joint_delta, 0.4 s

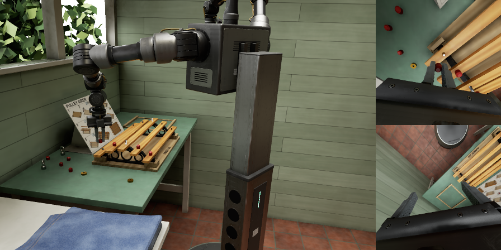R joints -21 146 38 117 -63 45 158, 430 -318 562, 0 0 -100, 0 100 0, 110. L joints 80 44 -113 87 -60 -6 -69, 509 375 116, 0 0 -100, -37 -93 0, 17. Torso joints 934. Base. Camera -768 1102 642, 66 -69 -30, -72 -70 3

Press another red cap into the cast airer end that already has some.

R499500500499500500499500 L487467505469503502510483 B500500500
